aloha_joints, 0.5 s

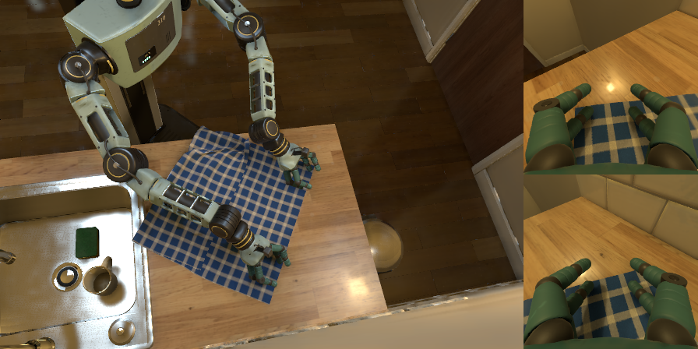R joints 70 28 -57 45 -133 39 -73, 802 -315 945, 82 0 -57, 0 -100 0, 51, tips 19 -34 131, 19 34 131, -19 34 131, -19 -34 131. L joints 92 -6 -109 47 -129 58 -9, 724 -14 944, 79 11 -60, 13 -99 0, 52, tips 19 34 131, 19 -34 131, -19 -34 131, -19 35 131. Torso joints 652. Camera 764 -554 2048, -13 38 -92, 82 56 11
[1.606, -0.108, -1.906, 0.827, -2.255, 1.010, -0.151, 0.46, 0.019, 0.034, 0.131, 0.019, -0.034, 0.131, -0.019, -0.034, 0.131, -0.019, 0.035, 0.131, 1.227, 0.492, -0.988, 0.778, -2.318, 0.681, -1.280, 0.46, 0.019, -0.034, 0.131, 0.019, 0.034, 0.131, -0.019, 0.034, 0.131, -0.019, -0.034, 0.131, 0.652]

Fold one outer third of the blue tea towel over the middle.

[1.603, -0.098, -1.911, 0.842, -2.267, 0.996, -0.140, 0.47, 0.019, 0.035, 0.131, 0.019, -0.034, 0.131, -0.019, -0.034, 0.131, -0.019, 0.034, 0.131, 1.226, 0.487, -0.989, 0.768, -2.316, 0.674, -1.284, 0.46, 0.019, -0.033, 0.131, 0.019, 0.033, 0.131, -0.019, 0.033, 0.131, -0.019, -0.033, 0.131, 0.652]
